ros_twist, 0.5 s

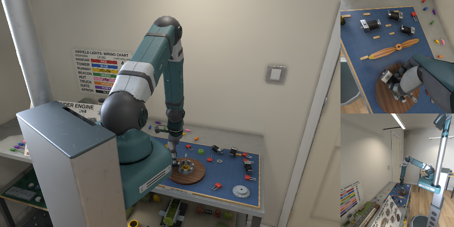R 408 135 72, -36 -44 -82, 55 61 -57, 10, tips 15 29 124, 15 63 125, 6 45 62. Base. Camera -278 -458 794, 66 59 -47, 66 -75 -1

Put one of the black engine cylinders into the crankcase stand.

twist: {linear: {x: 0.003, y: -0.003, z: -0.006}, angular: {x: -0.01, y: 0.00, z: 0.00}}
gripper: {position: 0.000}
thumb: {thumb_x: 0.000, thumb_y: 0.000, thumb_z: 0.000}
index: {index_x: 0.000, index_y: 0.000, index_z: 0.000}
middle: {middle_x: 0.000, middle_y: 0.000, middle_z: 0.000}
cmd_vel: {linear: {x: 0.000, y: 0.000}, angular: {z: 0.000}}
